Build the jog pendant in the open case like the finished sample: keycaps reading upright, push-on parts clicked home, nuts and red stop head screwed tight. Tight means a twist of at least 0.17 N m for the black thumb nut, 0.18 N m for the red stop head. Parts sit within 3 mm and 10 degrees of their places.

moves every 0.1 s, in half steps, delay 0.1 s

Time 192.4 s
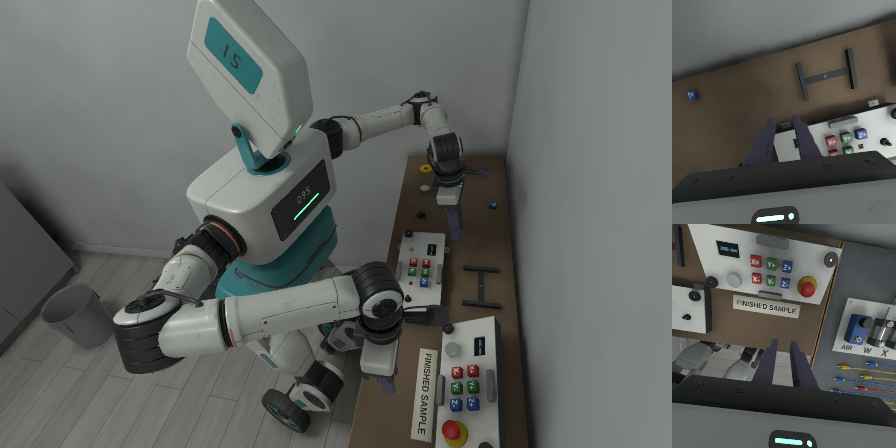C541 R497675339500600500477500403023e423602325 L553696452513599494465499406033e540642527

L584506599503508499500
L584506599503508499500
L583512596501508498500
L580516593501508498500
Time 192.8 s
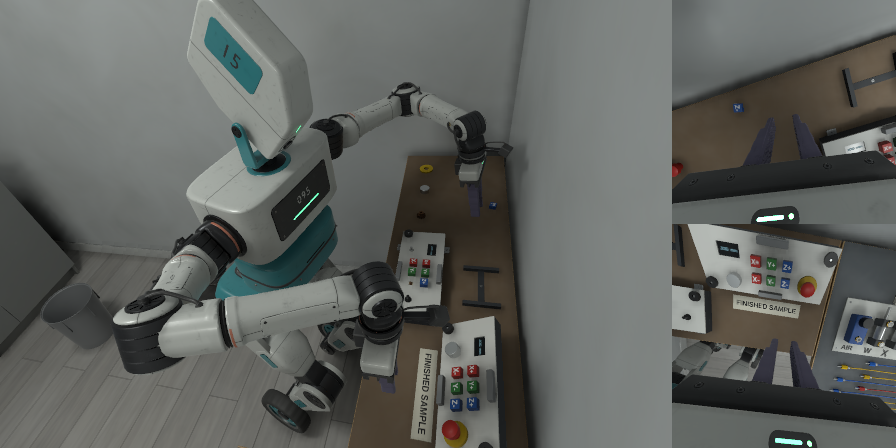C541 R497675339500600500477500403023e423602325 L571698474512599494460499408033e530641543

L569520582501508498500
L558524567501508498500
L538528545503506499500
L521530523
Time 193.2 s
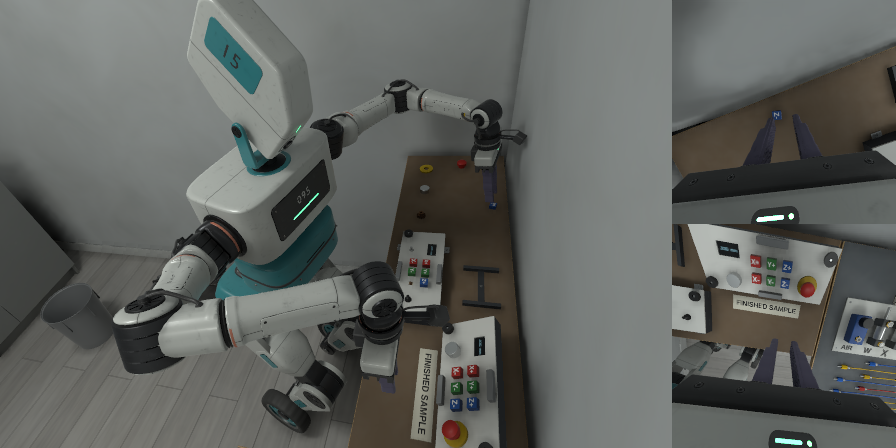C541 R497675339500600500477500403023e423602325 L585702491512599493455499411033e525640549

L510524508501502498500
L504514500
hold
L501502498
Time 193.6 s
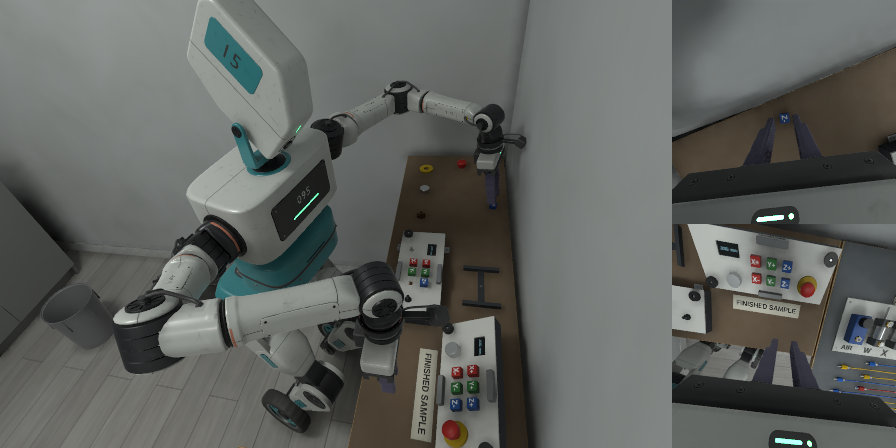C541 R497675339500600500477500403023e423602325 L587707493512599493453500412033e524641549

hold
hold
L501512498
L501526498
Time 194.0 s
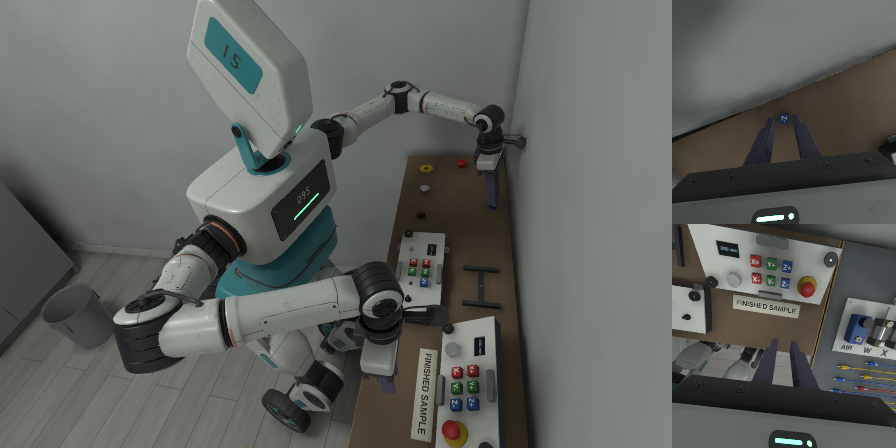C541 R497675339500600500477500403023e423602325 L587707493513599493453500412033e524641549

L501530498
L500526500500500500476
L500516500
hold
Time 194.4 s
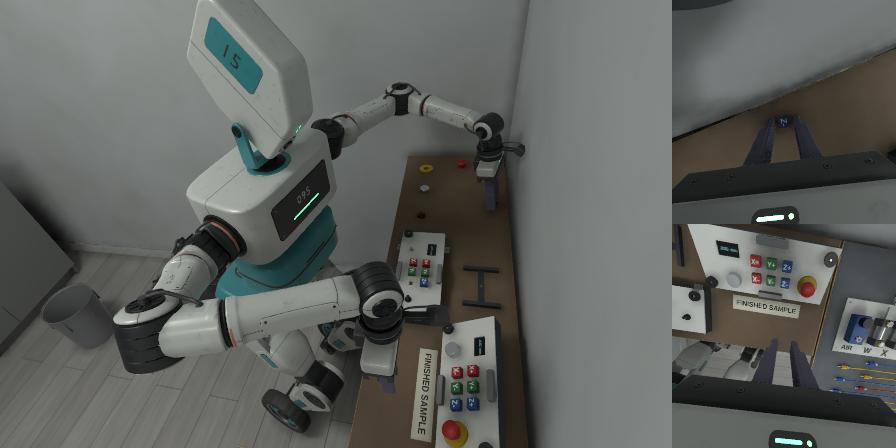C541 R497675339500600500477500403023e423602325 L587713492512599493453500412033e525642549

L500502500
hold
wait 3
L500472500
L495442496500494500500
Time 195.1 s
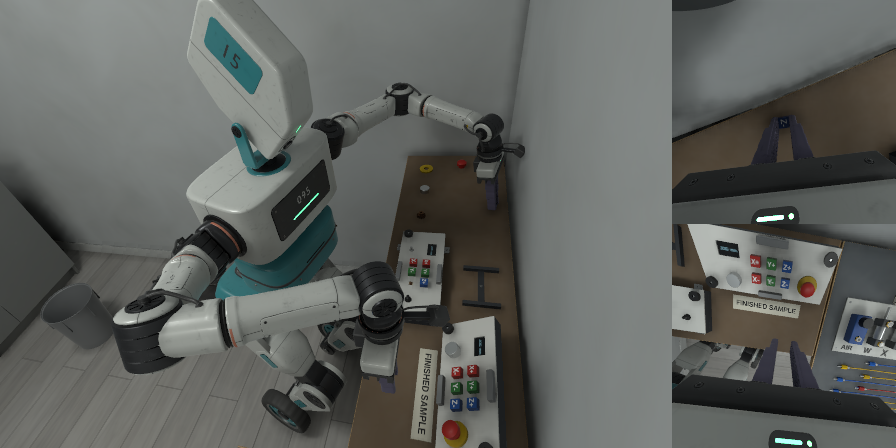C541 R497675339500600500477500403023e423602325 L587713492513599493453500412019e525642549

L469432469499470502500
L440442440500446506500e517490483
L423458421502438507500e529492470
L415474415500438506500
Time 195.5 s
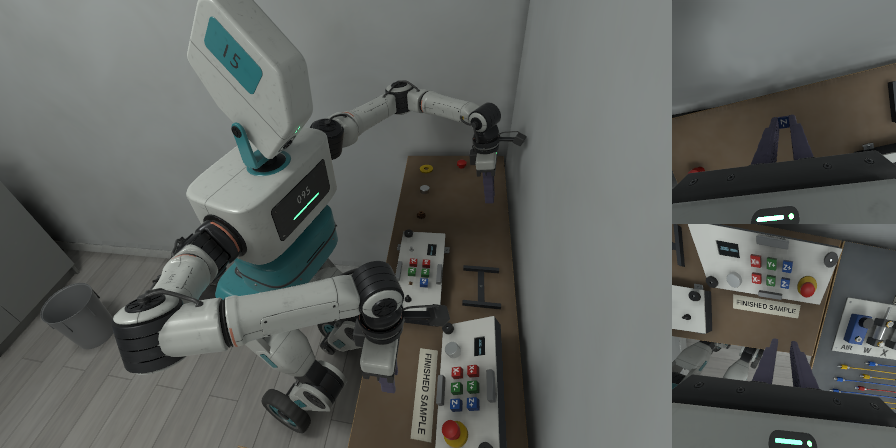C541 R497675339500600500477500403023e423601325 L581701486512599496473499404019e526640548

L412484412500440506500
L411488410500442504500
L409492409500444504500
L411494410499444504500
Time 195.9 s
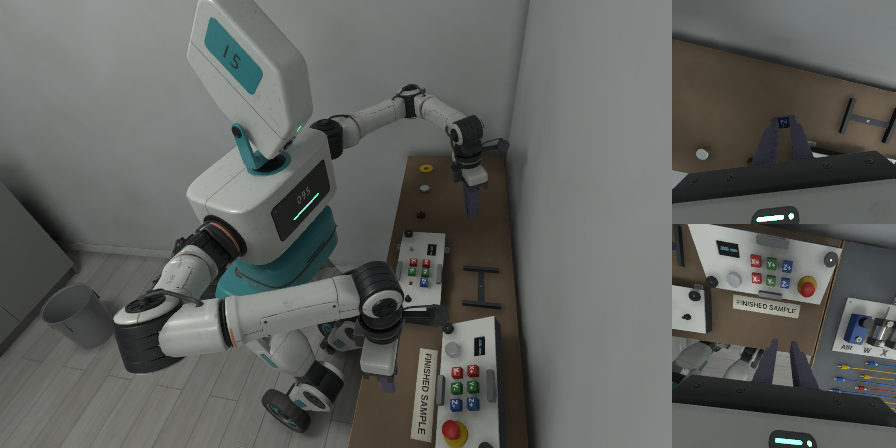C541 R497675339500600500477500403023e423602325 L562696467510599501519500402019e534641537

L411496410499444502500
L411498410502444501500e539488399
L411500410502444501500e532468390
L411502410500442500500e523464385
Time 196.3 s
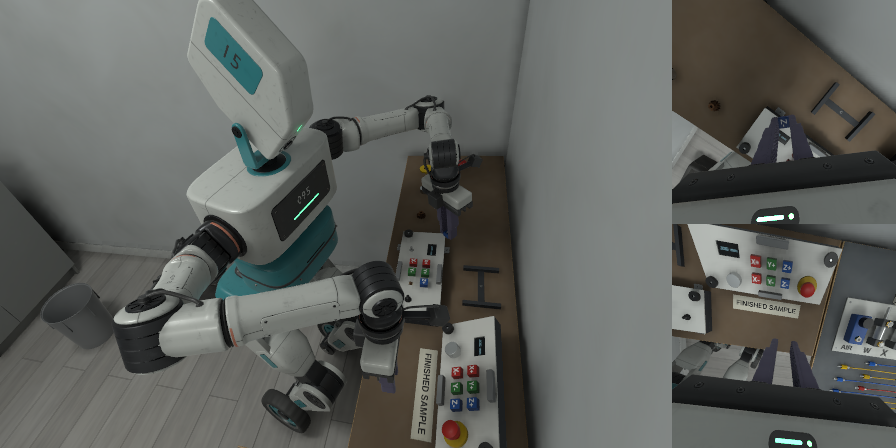C541 R497675339500600500477500403023e423602325 L542695447508600506557501418019e544641516

Re500498500 L412506412501442498500e511474382
L417510416501442498500e501470387
L428514427501446498500e492476398
L443516442501452498500
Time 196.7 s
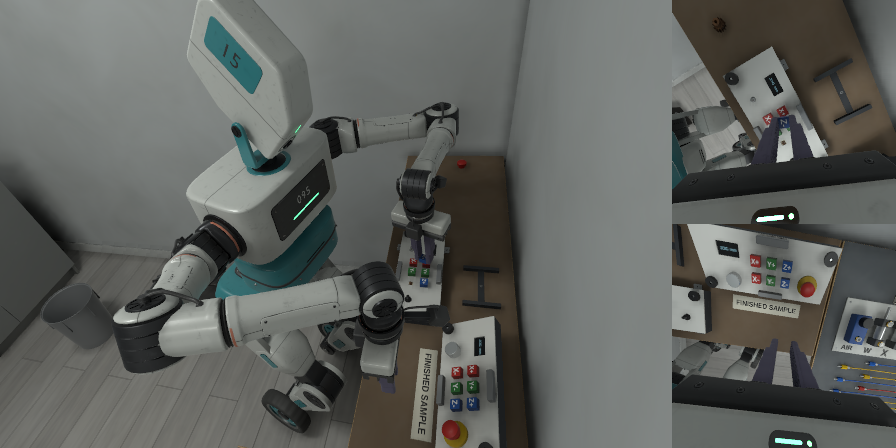C541 R497676339500600500477500403023e423602325 L523696427506599511586501450019e547634490

L466522465501464498500
L484526485500478500500
L495518496498490499500
L500508500
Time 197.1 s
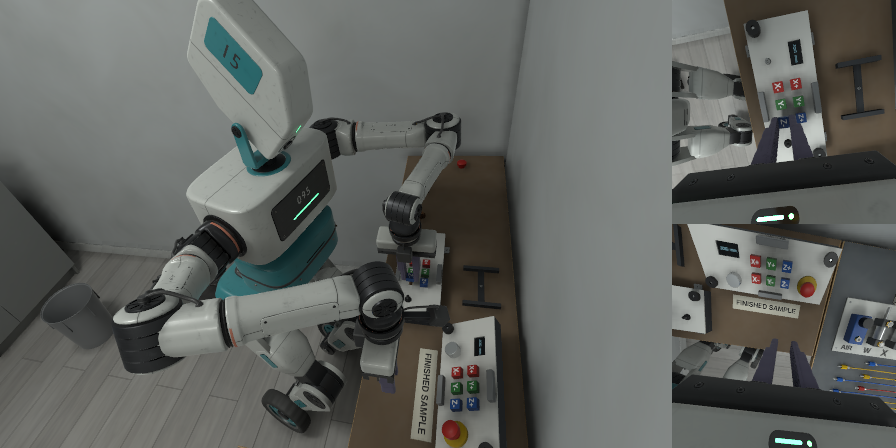C541 R497675339500600500477500403023e423601325 L515701419504599514597500475019e545634477

hold
hold
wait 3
L500506500
L500510500
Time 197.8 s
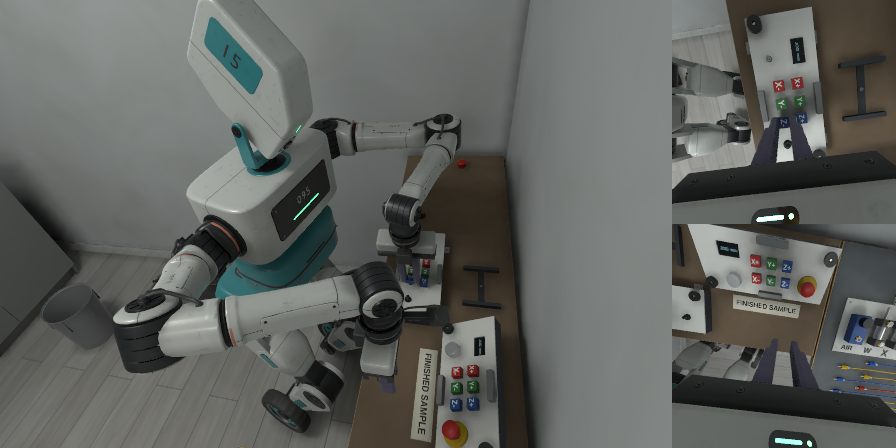C541 R497675339500600500477500403023e423601325 L515702419504599513597499476019e545635477

L500512500
L500510500
L500512500
L500514500
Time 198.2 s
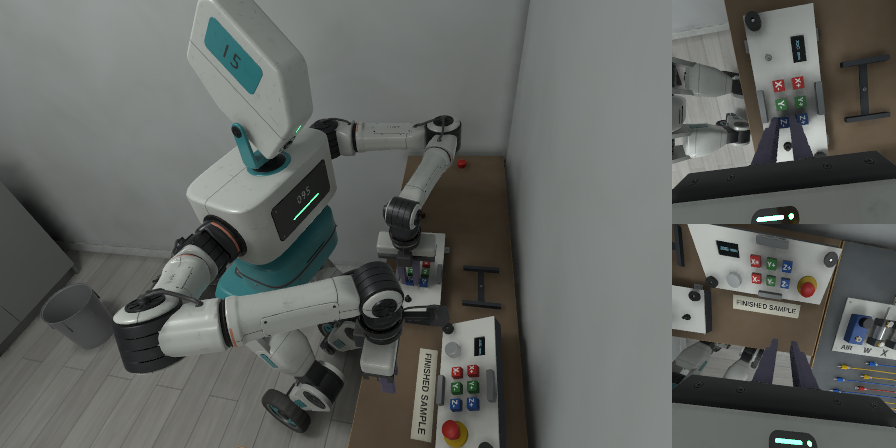C541 R497675339500600500477500403023e423601325 L515704419504599514597499476019e545636477

L500518500
L500518500
L500512500
L500506500
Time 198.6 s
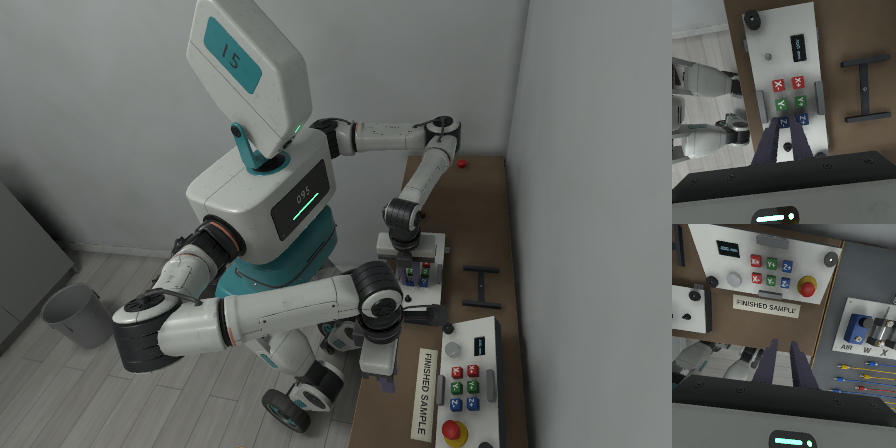C541 R497675339500600500477500403023e423601325 L515705419504599514597499476019e545636477

L500498500
L500494500
L500492500
hold
hold
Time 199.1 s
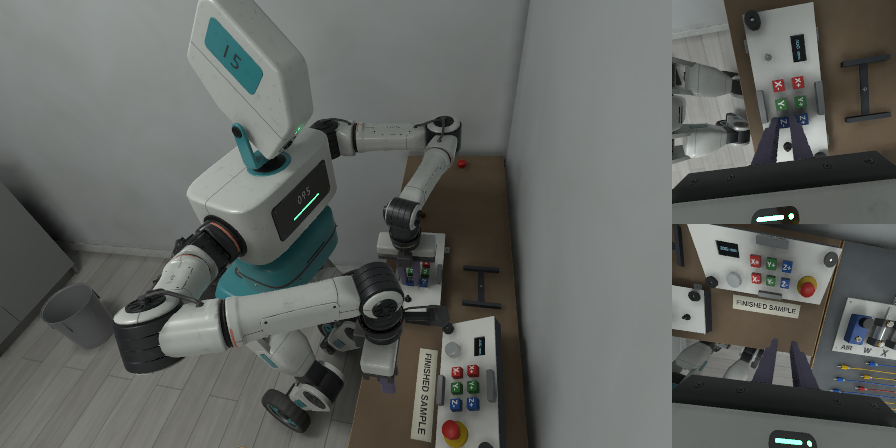C541 R497675339500600500477500403023e423602325 L515704419504599513597499476019e545636477

L500500500
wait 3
L500500500500500500510
L500500500500500500504
hold
hold
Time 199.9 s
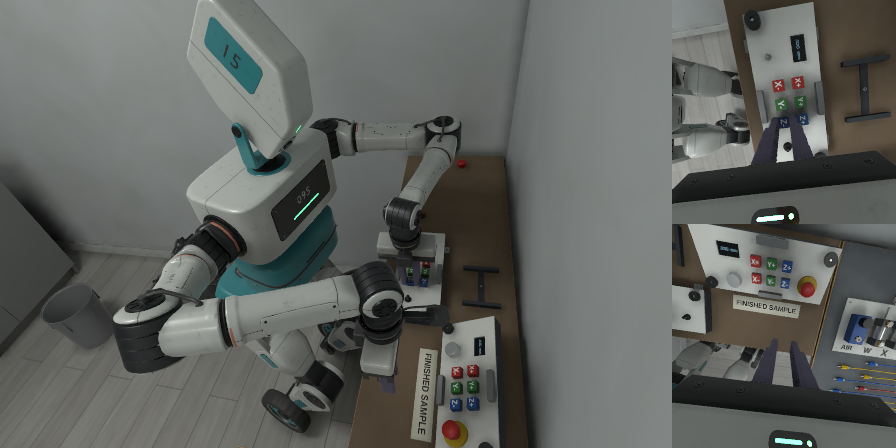C541 R497675339500600500477500403023e423601325 L515705419504599513597499476019e545636477

hold
hold
L502492507
L506470524
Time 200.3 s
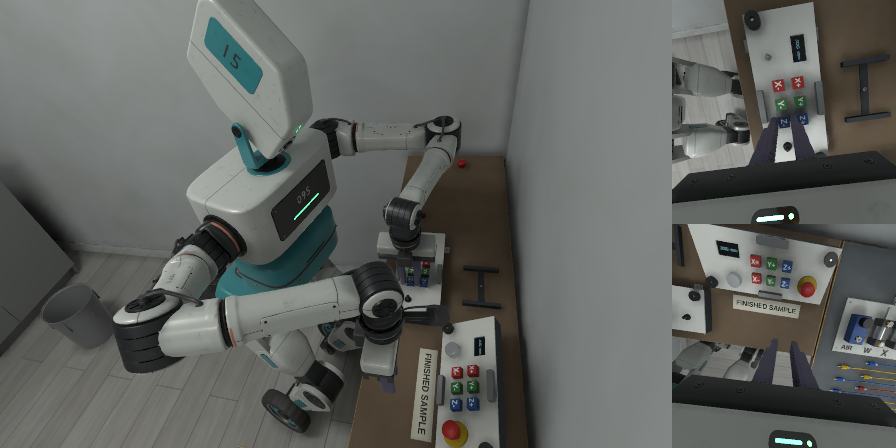C541 R497675339500600500477500403023e423601325 L515704419504599513597499476023e545636477

L515458551497500501520
L523468590495500502500
L531482619495500502500
L533490631497500501500
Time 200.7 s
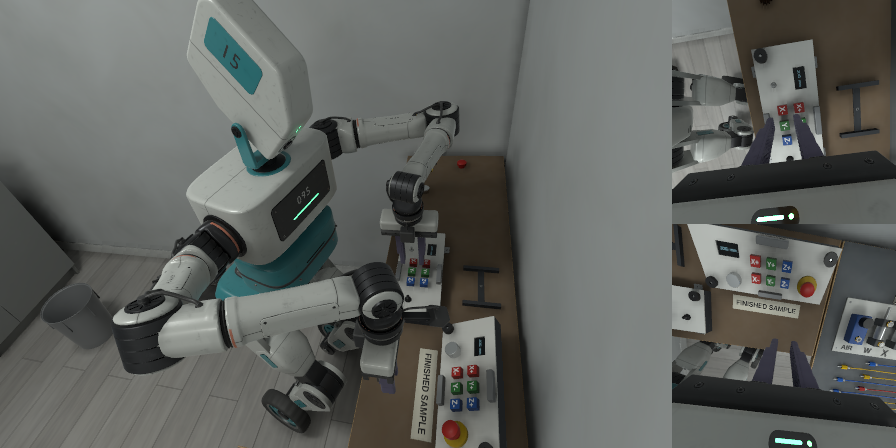C541 R497675339500600500477500403023e423602325 L519697434503599510597499476043e547633491

L532494633497500501500
L532498633497500501500
L534500633497500501500
L534504633499500504500
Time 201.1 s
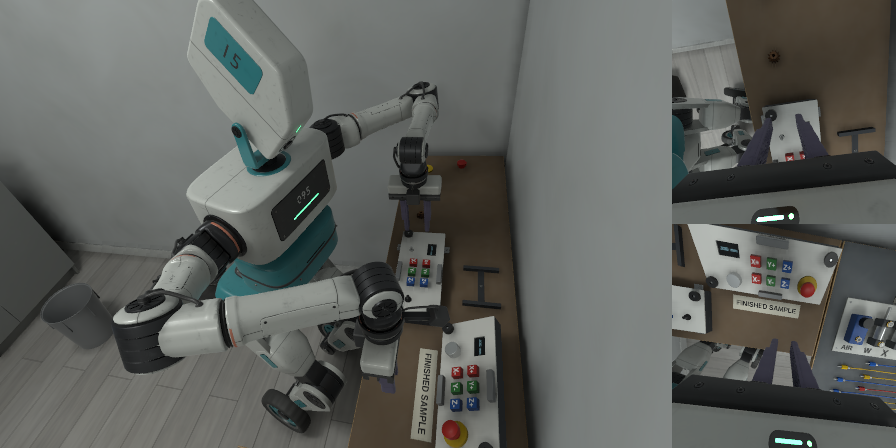C541 R497675339500600500477500403023e423602325 L526696463503600506597499476043e540635527

L532506633499500504500
L532508633497500501500
L532510633
L532514633497500501500e369508572
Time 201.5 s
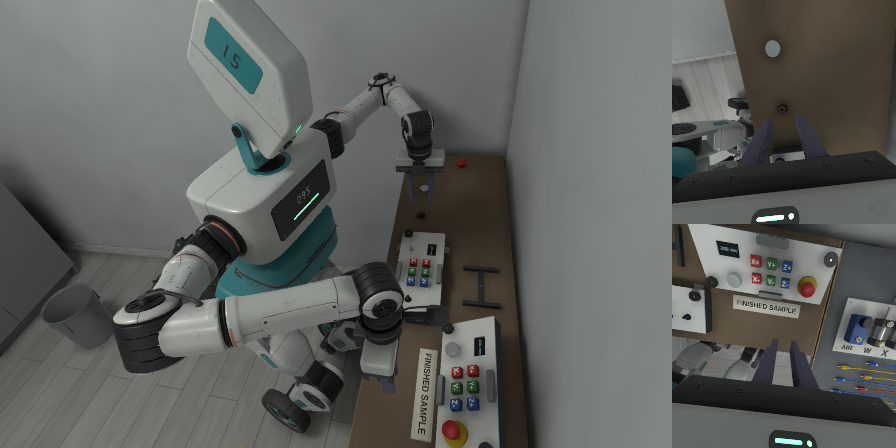C541 R497675339500600500477500403023e423602325 L533697492501600503597500476043e514637558

Re500504500 L531518624e382512549
L525522606497500501500e408508527
L520526581e438500517
L512532552500500500500
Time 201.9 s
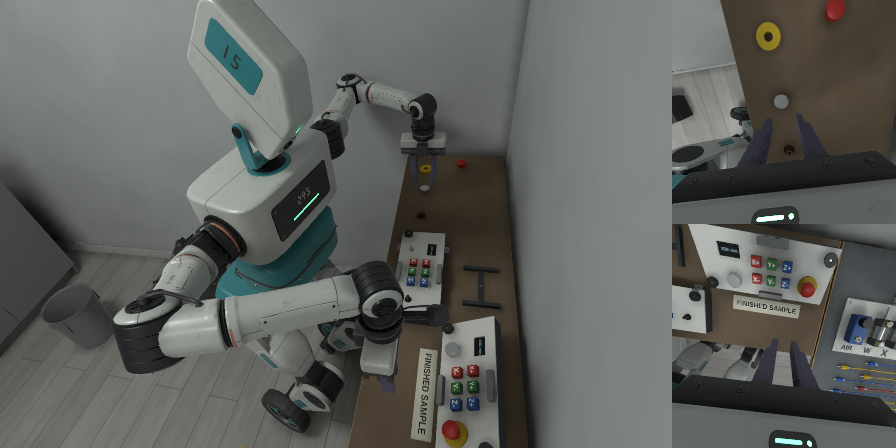C541 R497675339500600500477500403023e423602325 L538702516500600500597500476043e488638570

L507530526
L504518512
L500508504
hold
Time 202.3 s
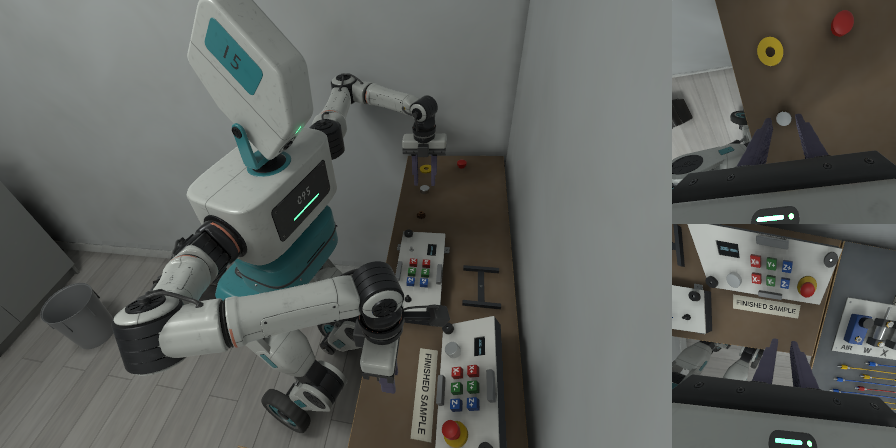C541 R497675339500600500477500403023e423602325 L540707522500600500597500476043e483638571

hold
L499514497
L499528497
L498530499
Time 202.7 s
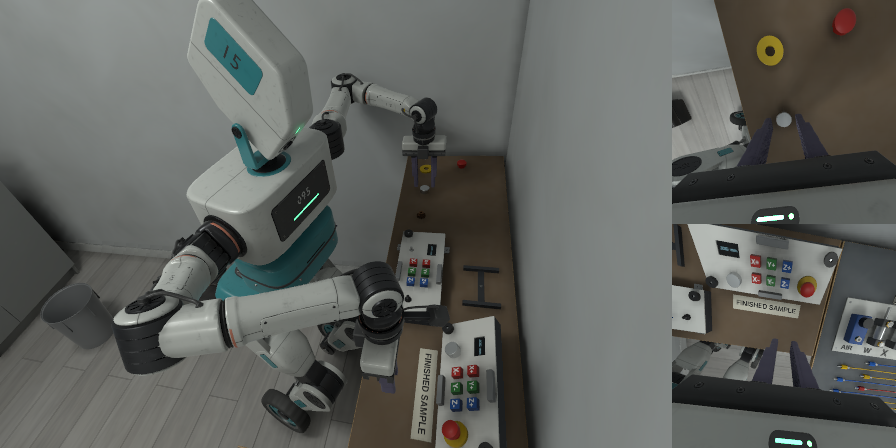C541 R497675339500600500477500403023e423602325 L539709522500600500597500476043e483637571

L500526500500500500475
L500516500
L500506500
L500502500
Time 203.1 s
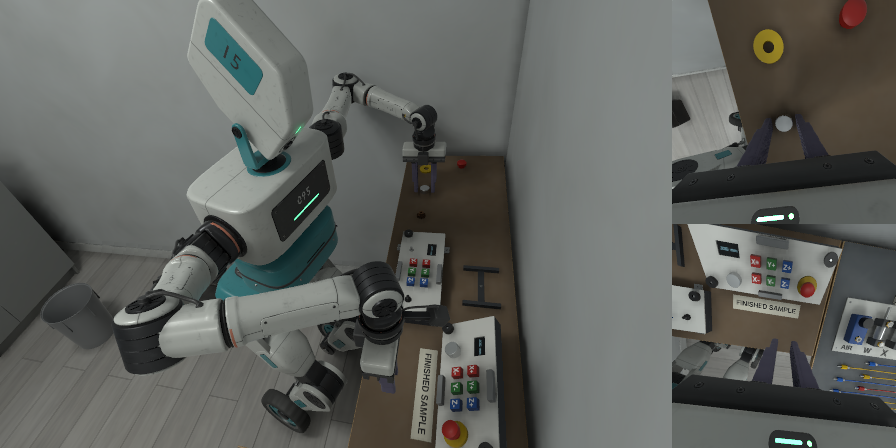C541 R497675339500600500477500403023e423602325 L539714522500600500597500476040e483637571

hold
hold
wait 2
L500472500
L498442493e497508501
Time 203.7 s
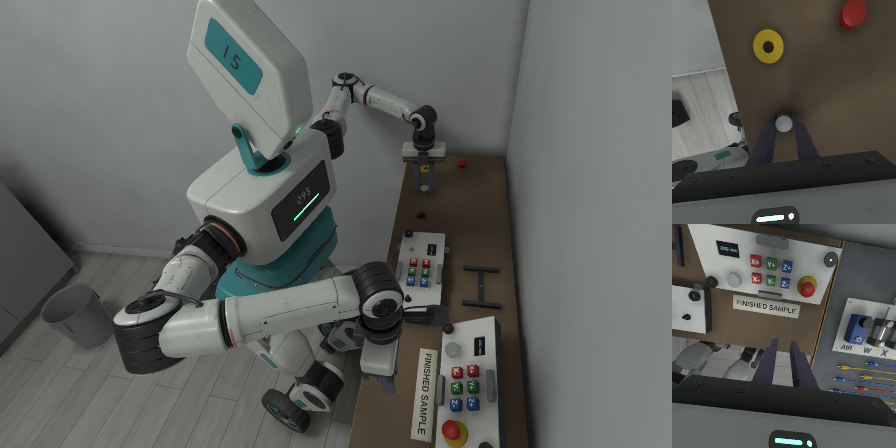C541 R497675339500600500477500403023e423602325 L539713522500600500597500476029e483637571

L492432458e522510498
L485436421e558504488
L478454397e584500477
L472472384
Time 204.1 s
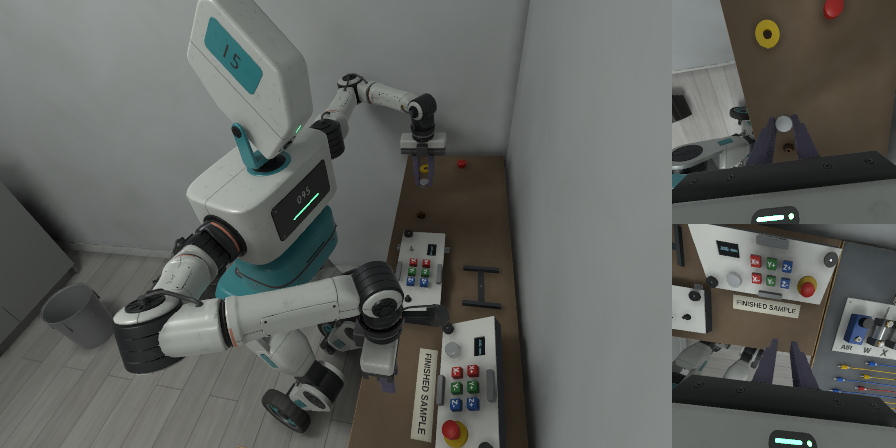C541 R497675339500600500477500403023e423602325 L537699510501600500597499476029e489638570

L468482378
L466488377
L466494377
L466500377
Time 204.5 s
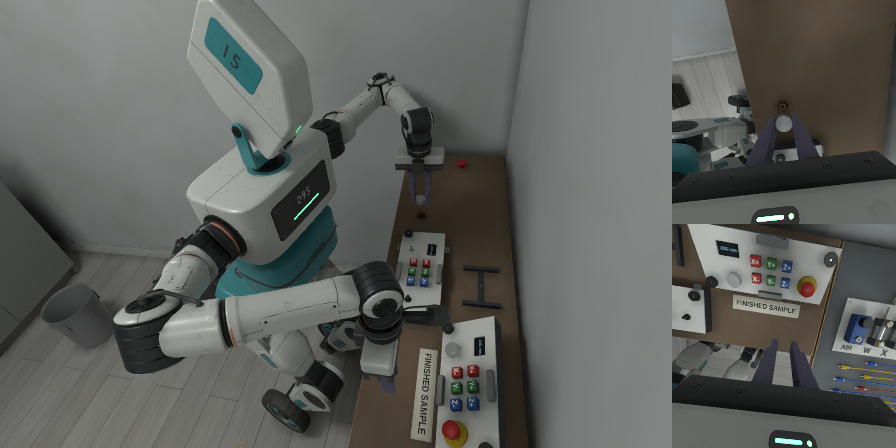C541 R497675339500600500477500403023e423602325 L530695484500600501597500476029e513637559

L463504379e602490387
L466508384e586492383
L470512400e563496392
L473516421e543500412
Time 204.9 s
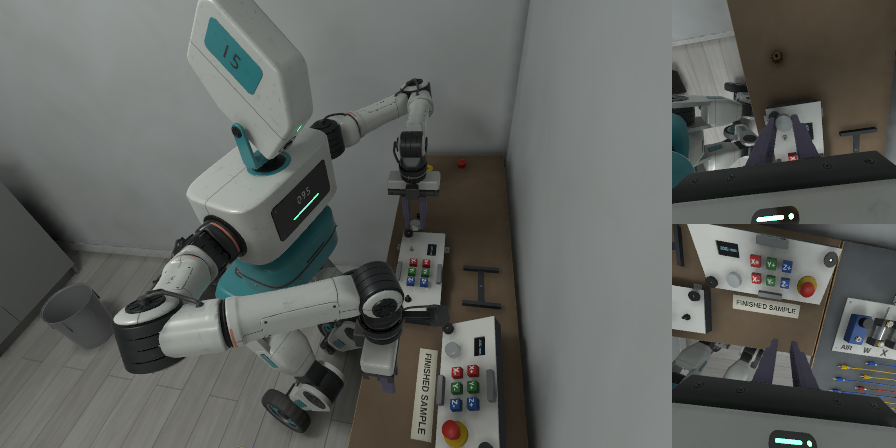C541 R497676339500600500477500403023e423602325 L523696458500600501597500476029e536635534

L480520445
L486524469
L494516487
hold
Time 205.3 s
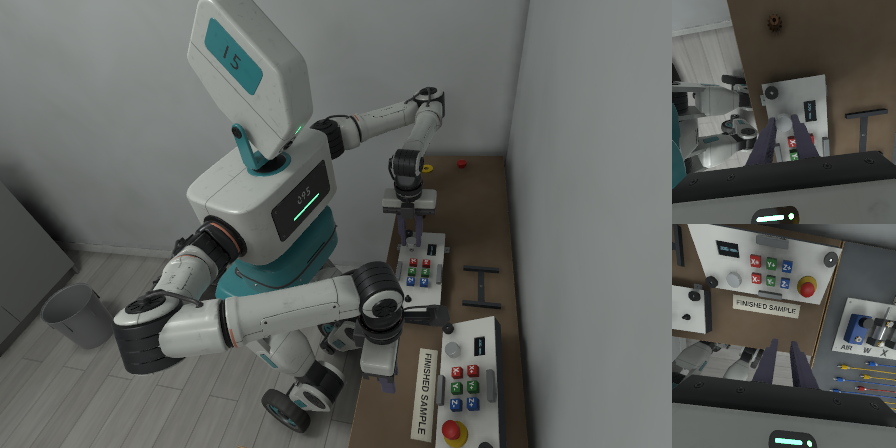C541 R497675339500600500477500403023e423602325 L519701448500600501597500476029e543636519

hold
L500504500
L500508500
L500510500
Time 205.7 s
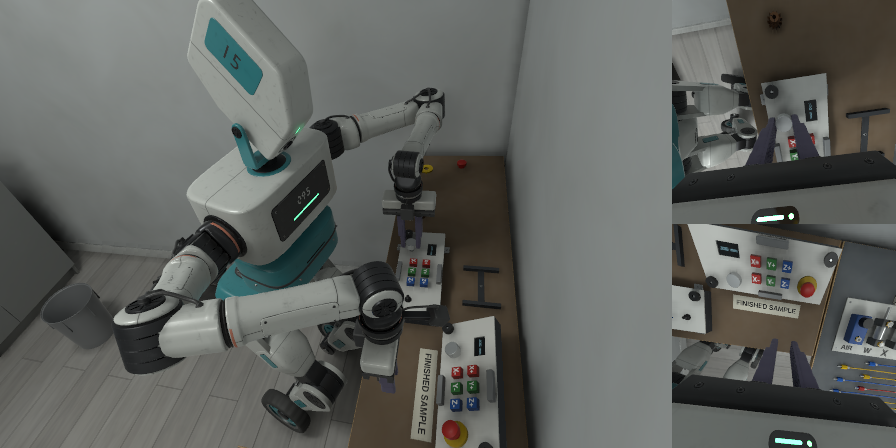C541 R497675339500600500477500403023e423602325 L519701448500600500597500476029e543636519

L499510502
L499512502
L500512500
hold
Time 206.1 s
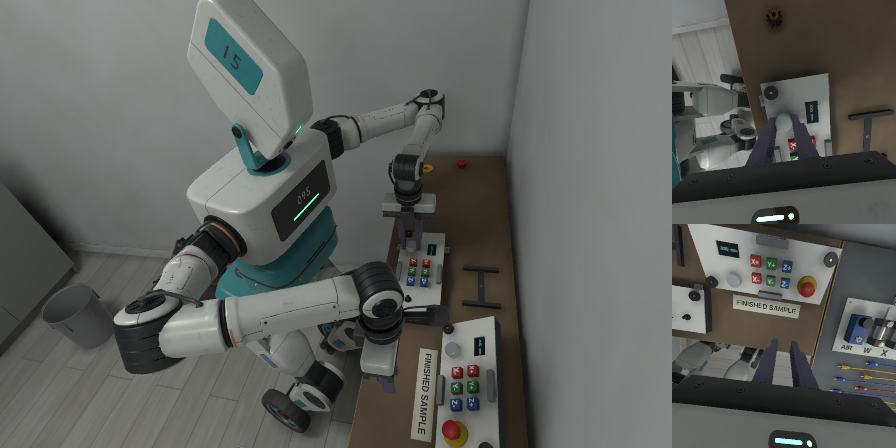C541 R497675339500600500477500403023e423602325 L519704448500600500597500476029e543637519

hold
hold
L500506500
L500512500
L500516500
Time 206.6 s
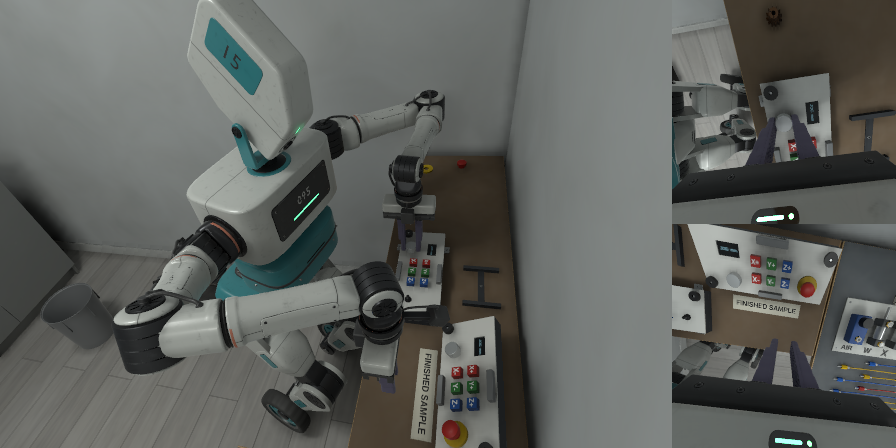C541 R497675339500600500477500403023e423602325 L519705448500600500597500476029e543638519

L500520500
hold
hold
L500512500
L500504500
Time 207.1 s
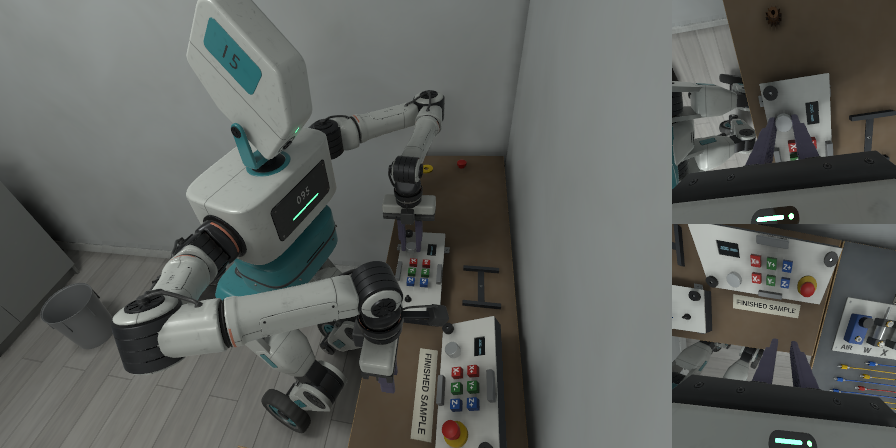C541 R496675339500600500477500403023e423602325 L519705448501600500597499476029e543638519

L500500500
L500494500
hold
hold
hold
